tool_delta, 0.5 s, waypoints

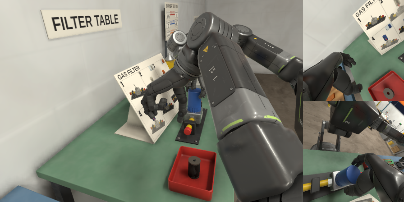R 165 305 732, 0 100 0, 52 0 -86, 69, tips 15 5 124, 24 89 126, 6 89 126, -10 41 63, -21 39 56. L 25 241 430, 0 100 0, 89 0 -46, 60, tips 15 -10 124, 24 -84 125, 7 -84 125, -10 -40 66, -21 -39 60. Base. Camera 459, -2 42 91, 100 5 0

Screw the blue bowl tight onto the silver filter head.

R500501500500501387498t500501500i500499500m500498500r500500503l500500503 L500500500500500500500t500500500i500500500m500500500r500500499l500500500 B500500500
